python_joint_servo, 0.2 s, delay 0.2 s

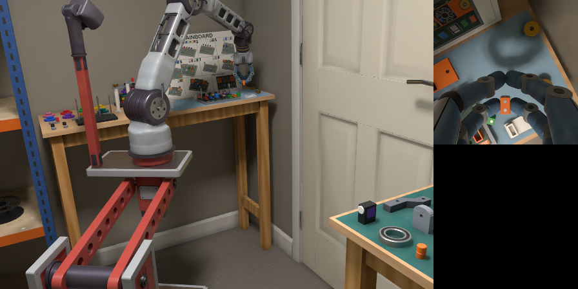R joints 30 30 87 16 49 43, 922 -284 926, 34 5 -94, 14 -99 0, 0, tips 18 -6 146, 18 7 146, -18 11 147, -18 -13 147. Torso joints 262. Base. Camera -1072 -509 1272, 93 18 -32, 17 -98 -6
arm.servo_j([0.518, 0.515, 1.512, 0.280, 0.857, 0.752])
arm.gripper.move(0.000)
arm.move_thumb(0.018, -0.006, 0.146)
arm.move_index(0.018, 0.007, 0.146)
arm.move_middle(-0.018, 0.011, 0.147)
arm.move_ring(-0.018, -0.013, 0.147)
torso.move(0.262)
base.move(0.000, 0.000, 0.000)

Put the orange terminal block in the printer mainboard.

arm.servo_j([0.556, 0.430, 1.662, 0.408, 0.895, 0.340])
arm.move_thumb(0.018, -0.005, 0.145)
arm.move_index(0.018, 0.004, 0.144)
arm.move_middle(-0.018, 0.004, 0.144)
arm.move_ring(-0.018, -0.005, 0.145)
